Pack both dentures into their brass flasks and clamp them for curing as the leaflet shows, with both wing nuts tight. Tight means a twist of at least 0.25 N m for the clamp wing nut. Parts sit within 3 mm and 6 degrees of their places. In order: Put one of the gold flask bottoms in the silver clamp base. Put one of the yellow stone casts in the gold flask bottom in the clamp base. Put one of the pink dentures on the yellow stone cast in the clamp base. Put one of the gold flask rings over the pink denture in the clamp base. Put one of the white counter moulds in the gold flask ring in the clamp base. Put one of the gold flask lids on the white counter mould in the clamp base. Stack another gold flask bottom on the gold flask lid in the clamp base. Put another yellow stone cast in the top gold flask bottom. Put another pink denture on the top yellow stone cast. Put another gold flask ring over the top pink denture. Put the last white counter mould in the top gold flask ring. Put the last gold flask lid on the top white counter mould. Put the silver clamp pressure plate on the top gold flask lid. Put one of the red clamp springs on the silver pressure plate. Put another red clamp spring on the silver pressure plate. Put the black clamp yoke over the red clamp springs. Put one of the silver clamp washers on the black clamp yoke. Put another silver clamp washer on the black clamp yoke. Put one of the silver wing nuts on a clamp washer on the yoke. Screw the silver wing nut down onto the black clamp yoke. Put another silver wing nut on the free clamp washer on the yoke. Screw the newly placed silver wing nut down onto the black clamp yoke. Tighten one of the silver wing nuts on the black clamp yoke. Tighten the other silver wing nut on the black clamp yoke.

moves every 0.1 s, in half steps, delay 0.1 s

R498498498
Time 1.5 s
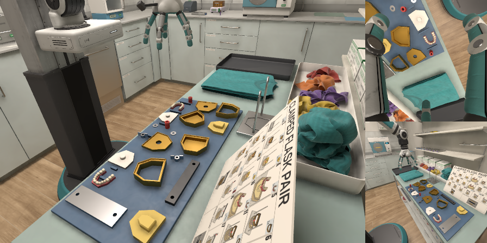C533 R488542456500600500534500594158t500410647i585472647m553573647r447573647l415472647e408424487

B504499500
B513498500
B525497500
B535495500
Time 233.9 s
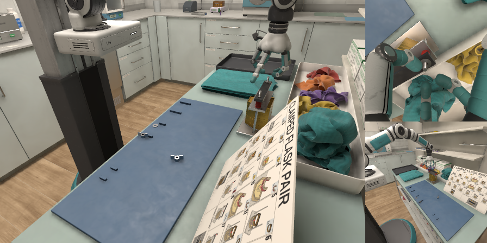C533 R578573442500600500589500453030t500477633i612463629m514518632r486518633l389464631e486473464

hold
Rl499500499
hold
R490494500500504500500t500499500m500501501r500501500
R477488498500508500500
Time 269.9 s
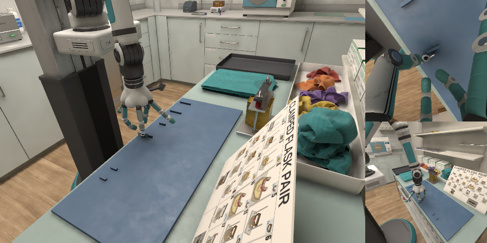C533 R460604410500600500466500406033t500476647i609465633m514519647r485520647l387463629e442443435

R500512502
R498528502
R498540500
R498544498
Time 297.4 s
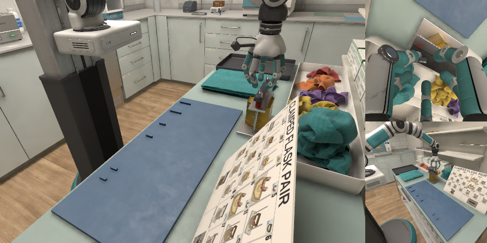C533 R563569416500600500571500570048t500468647i531490647m519526647r481526647l469490646e477464453

R488498480500444500500
R491498485498466500500
R495498493498484500500
hold
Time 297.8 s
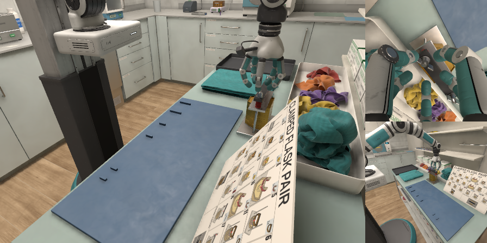C533 R561569412500600500541500591048t500468647i531490647m519526647r481526647l469490646e476464451

hold
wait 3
R498498502
hold
hold
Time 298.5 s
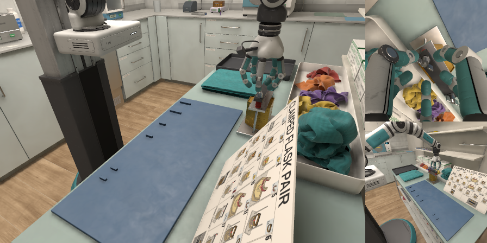C533 R561569412500600500541500591048t500468647i531490647m519526647r481526647l469490646e476464451

hold
R498508498
R498518498500502500500
R498526498
R498526500t500502500i497501500m499498500r501498500l501500501
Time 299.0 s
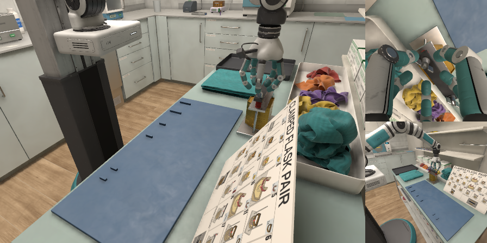C533 R561571412499600500541500591048t500468647i531490647m519526647r481526647l469490646e477465451

R496522501t500506500i494502500m497495500r503495500l504501501
R496512501t500509500i491503500m495493500r505493500l508502500
R498506500t500511500i489504500m493491500r506491500l510503500
Rt500511500i489504500m493490500r507490500l511503500
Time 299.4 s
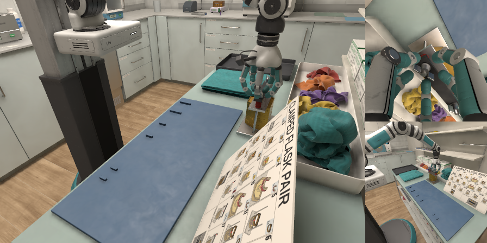C533 R561576412499600500541500591039t500473647i526491647m517523647r484522647l472491647e478467451

Rt500509500i494502500m493490500r507490500l512504500
Ri493502499m496495499r504495499l506502499
Rt500504500m497496499r501499499l504501499
R496498499502502500500t500504497i492503496m496495496r505493495l508503495
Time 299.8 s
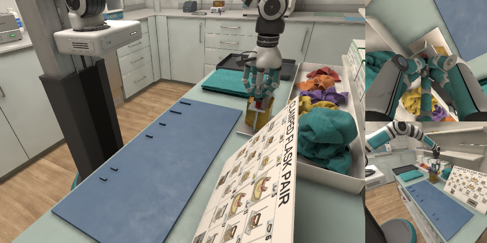C533 R561576412500600500541500591016t500484647i516495647m509513647r490514648l482494648e478467451

Rt500508495i488504493m493490493r508488492l513505492
R496498501500508500500t500508494i489504492m492490492r509487491l515505491
R496498503500542500500t500509494i488504492m492490492r511484489l517505490
R497496505500582500500t500513491i483506487m488485487r514479484l523507484
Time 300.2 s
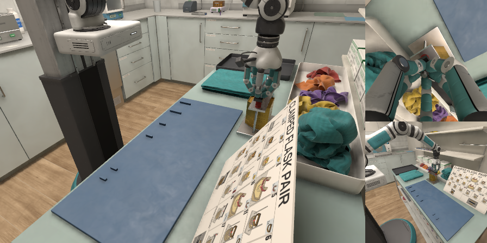C533 R561576412500600500544500590011t500487645i510496644m508509645r491514647l484495647e478467450

R499496504500600500500t500516490i480509484m485482484r515475480l528508480
R499496504500604500500t500516490m483484484r513474480l530505480
R499496504500604500500i481512484m483484483r511473480l530503480
R501496506500604500500m483490487r509472480l530500480
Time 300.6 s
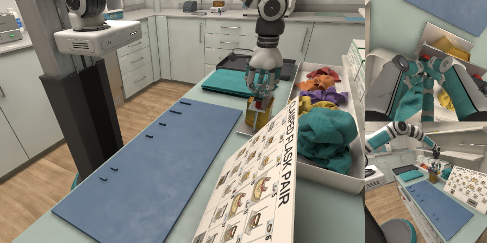C533 R561577412500600500590500544008t500489644i507494643m510502642r496515646l483499646e478467451

R503496504500602500500i482513484m482491487r508471480l531499480
R503496504500600500500l530498480
R503496504500598500500i482514484m481492487r507470479l531497480
R504496501502594500500
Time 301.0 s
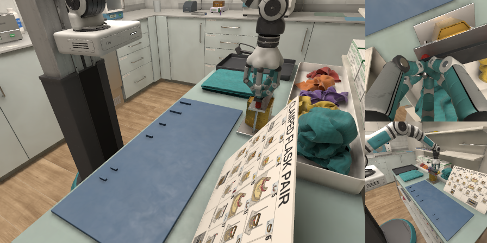C533 R562577413500600500596500471008t500489644i507494643m510501642r496515646l483499646e479468451

R504496501502592500500i483515484r506469479l531496480
R504496499500590500500
R502496500500586498500i483516484m480493487r506469479l532494480
R502496500500582498500
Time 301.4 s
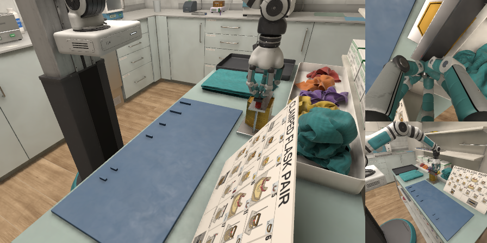C533 R563577413499600500557500418008t500489644i507494643m509501642r495515646l483498646e479469451

R502496498500578500500i484517484r505468479l532493479
R502496498500574500500
R502496498502570498500m480494488r505467479l532493479
R500496498502566498500
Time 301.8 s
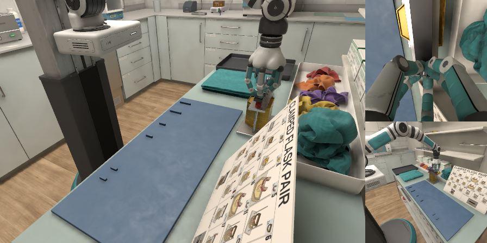C533 R563577412499600499503499400008t500489644i507494642m509502642r494514646l483497646e480470451

R500496498500562498500i485518485m480494488r504467478l533492479
R500496498500558500500
R500496498500552500500i485519485m479495488r504466477l533491478
R500496498500544498500
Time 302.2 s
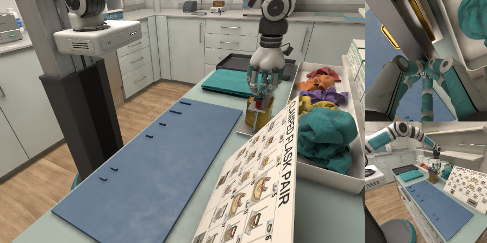C533 R563577411500600500460500409008t500488645i507495642m509502642r494514646l483497646e480470450

R500498500500528498500t501516489i481510485m480500491r505468478l534490477
R498498500m480503493r505469480l535488478
Rm479504493
Rm478505493r505468480
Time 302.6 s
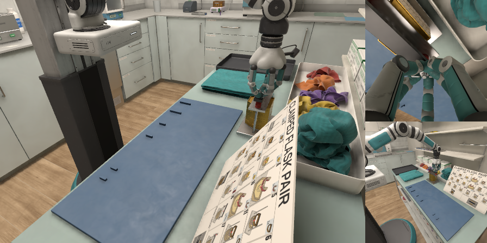C533 R563577411499600499444499417009t500487645i507493643m510500642r495515646l482499646e480470450

R500498500502502498500t500514492i485508489m484502495r507475484l529493483
R500498500502476498500t500505497i495503496m496500498r502492496l510499496
R500498502502454498500t500500499i500501500m500499500r499500500l499500500
R500496502502464500500i500499500m501500500
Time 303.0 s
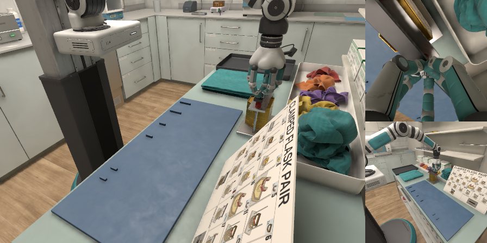C533 R563577412500600499456499410010t500487646i508494643m510501642r495515646l482499647e480470450

Rt500499500i500498500m501500500r499500500l499500500
Ri500499499r500500499l499500499
R498494498500500498500t500499499i502499499m501501498r499501498l498499499
R496482501t500495500i508499501m503508501r495504499l494497499
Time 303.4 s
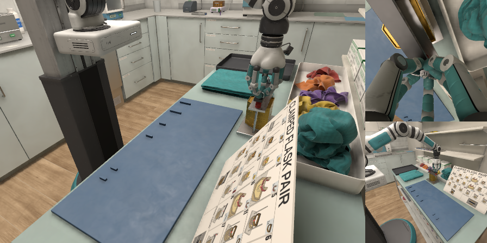C533 R563576412499600500466500406016t500484646i509492643m512503643r493517647l479499647e480470450

R491464504t500491500i513499502m506513502r491507499l491493499
R468442514t500488500i517498503m505517503r490508500l490493500
R443428523t500489501i515499503m504515503r492506501l493494501
R417434536m502511502l497497501
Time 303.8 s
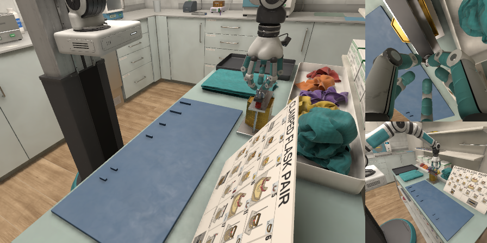C533 R559567414500600500466500406036t500473646i523491645m517517645r485524645l471492646e476463452

R400452543
R404466543t500499500
R419474536
R444482525i501500500
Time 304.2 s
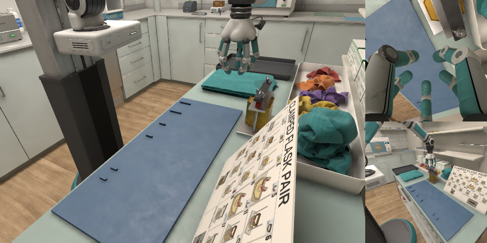C533 R540558422501600499466500406046t500468647i529490647m518525647r482526646l469490647e462443458

R464490515m500501500
R483496505
R494498501
hold
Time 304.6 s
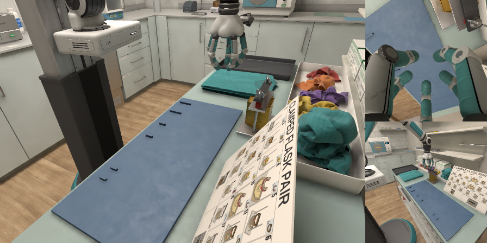C533 R534556425500600499466500406047t500468647i530490647m518526647r482526647l469490647e456438461

hold
hold
hold
hold
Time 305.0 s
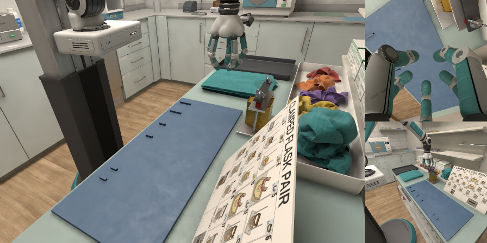C533 R534556425500600500466500406047t500468647i530490647m518526647r482526647l469490647e456438461

hold
hold
hold
hold
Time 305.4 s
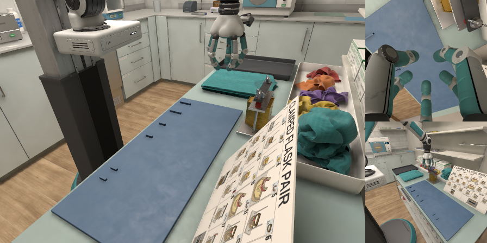C533 R534556425500600500466500406047t500468647i530490647m518526647r482526647l469490647e456438461

done
